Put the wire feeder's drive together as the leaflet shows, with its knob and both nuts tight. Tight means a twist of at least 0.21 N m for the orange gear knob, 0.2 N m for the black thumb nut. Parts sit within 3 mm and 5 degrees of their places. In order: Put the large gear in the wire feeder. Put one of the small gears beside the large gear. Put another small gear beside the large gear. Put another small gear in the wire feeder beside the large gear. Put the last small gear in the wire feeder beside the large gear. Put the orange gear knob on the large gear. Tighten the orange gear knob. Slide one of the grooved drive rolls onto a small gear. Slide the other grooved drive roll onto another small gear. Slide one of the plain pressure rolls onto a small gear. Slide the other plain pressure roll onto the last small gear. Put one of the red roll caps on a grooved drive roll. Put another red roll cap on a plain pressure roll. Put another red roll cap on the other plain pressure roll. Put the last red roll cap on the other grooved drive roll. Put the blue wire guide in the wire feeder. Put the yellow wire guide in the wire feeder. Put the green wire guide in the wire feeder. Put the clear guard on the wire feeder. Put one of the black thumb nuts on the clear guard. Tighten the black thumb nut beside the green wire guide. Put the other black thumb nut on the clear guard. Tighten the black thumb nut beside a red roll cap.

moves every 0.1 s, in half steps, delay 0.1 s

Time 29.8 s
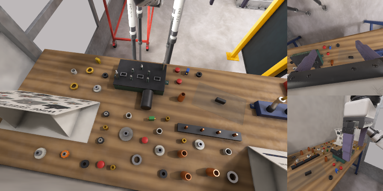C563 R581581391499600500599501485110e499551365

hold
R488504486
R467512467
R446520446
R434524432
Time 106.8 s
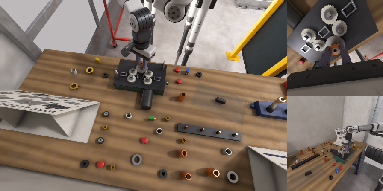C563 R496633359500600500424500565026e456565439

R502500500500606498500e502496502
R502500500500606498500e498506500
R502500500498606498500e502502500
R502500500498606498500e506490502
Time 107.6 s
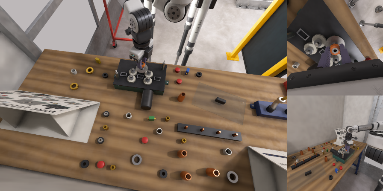C563 R496633359500600501562500578026e456563439

hold
hold
R500500500
hold
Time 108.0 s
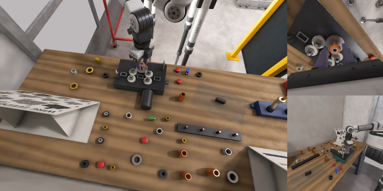C563 R497634359500600500565500576038e457562439

hold
R500500500500456500500
R500500500500414500500
R500500500500398500500
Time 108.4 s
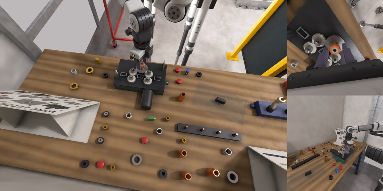C563 R497634359500600500539500592038e455566439

R500500500500396500500
R500500500500394502500
R498500500500394502500e486548492
R500500500500396500500
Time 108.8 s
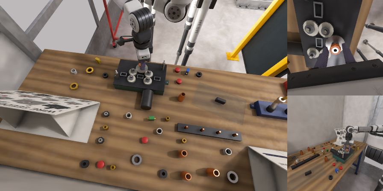C563 R497633359500600500471500596038e453573439

R500500500500396500500
R500500500500396502500
R500500500500396502500
R500500500500396500500
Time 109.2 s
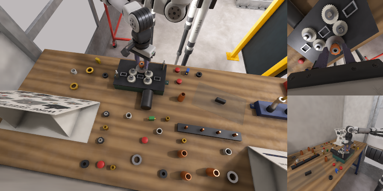C563 R497633359500600500412500547038e451582437

R500500500500396500500
R500500500500396502500e500500496
R500502500500396502500e500496500
R500500502500396500500
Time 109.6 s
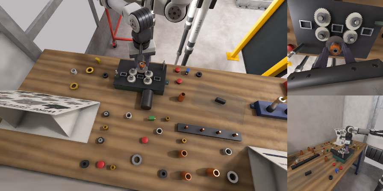C563 R497633359500600500404500472038e450587436

R500500500500394500500e500498504
R500500500500394502500e502488500
R500500502500396502500e500498502
R500500500500396500500e502492502
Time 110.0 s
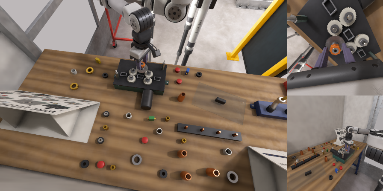C563 R497634359500600500462500408038e450587436

R498500500500396500500
R500500500500396500500e500510496
R500500498500396500500e502490500
R500500500500396502500
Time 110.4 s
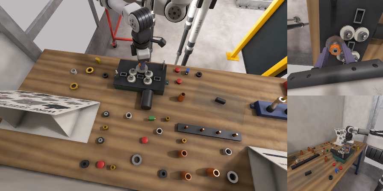C563 R497634359500600500529500404038e450588436

R500500500500396502500e498510496
R500500500500394500500e502492502
R500500500502394500500
R500500500500396502500
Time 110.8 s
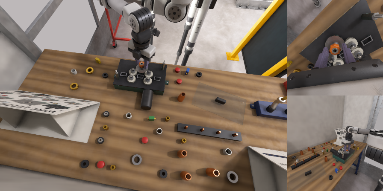C563 R497633359500600500592500462038e450587436

R500500500500404500500
R500500500500440500500
R500500500500478500500
hold
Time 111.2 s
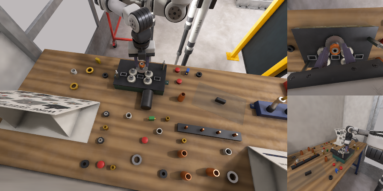C563 R497633359500600500600500507038e449592434

R500500500500500500479
hold
hold
hold
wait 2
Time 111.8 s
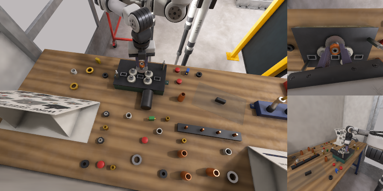C563 R497633359500600500600500508027e449592434

hold
hold
R500500500500544500500
R500500500500588500500e504462510
R500500500500604500500
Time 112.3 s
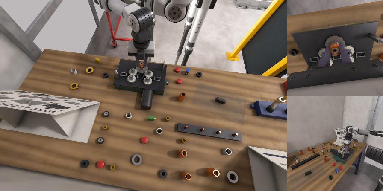C563 R497633359500600500597500476026e450589435

R500500500500604498500
R502500500500604498500
R502500500500604498500
R502500500500604498500
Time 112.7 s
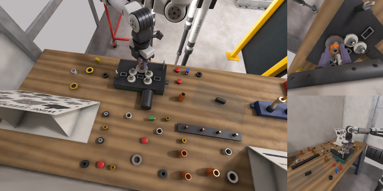C563 R496634359500600500560500420026e451582437

R502500500500604498500
R502500500500606498500
R502502500500606498500
R502502500498604498500
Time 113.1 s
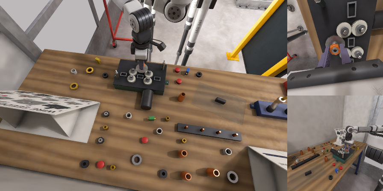C563 R496634359499600500485500401026e453574438

R502502500498604498500
R502502500498604498500
R502500500498604498500e506490504
R502500498498604500500e500500502
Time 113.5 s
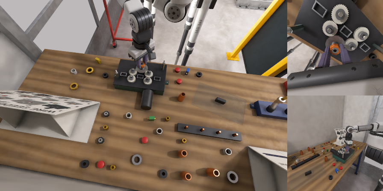C563 R496634359500600501414500448026e456565439

R502500498498604500500e494514500
R502502498498604500500e498504502
R502500500498604500500e500502502
R502502500498606500500e500502502
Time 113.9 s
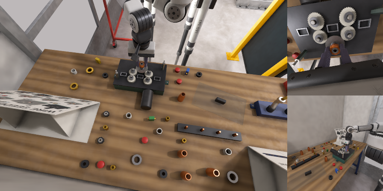C563 R496634359500600501401500514026e456565439

R502502500498606500500e502496502
R502502498498604500500e498504500
R502502498498604500500
R502500500498604498500e500508500
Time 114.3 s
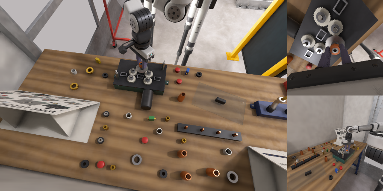C563 R496634359500600500440500580026e456565439

R502502500498604498500e500506502
R502500500498604498500e500506502
R502502500498604498500e500506502
R502502500498604498500
